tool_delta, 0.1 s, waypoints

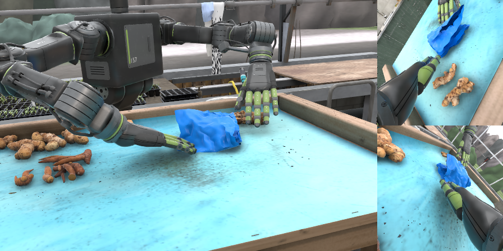R -96 308 638, 12 99 8, 79 -15 59, 30, tips 56 104 74, 27 143 98, 5 155 100, -18 144 99, -40 123 85. L 169 256 871, 5 99 12, 22 -12 97, 30, tips 54 -102 77, 26 -142 99, 4 -154 102, -17 -143 100, -39 -123 85. Camera 1181, -1 31 95, 100 5 0

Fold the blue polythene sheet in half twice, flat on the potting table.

R501500502502501500499t500500500i499499501m500499502r501500499l500500500 L500500500500500500501t500500501i500500500m500500500r500500500l500501501
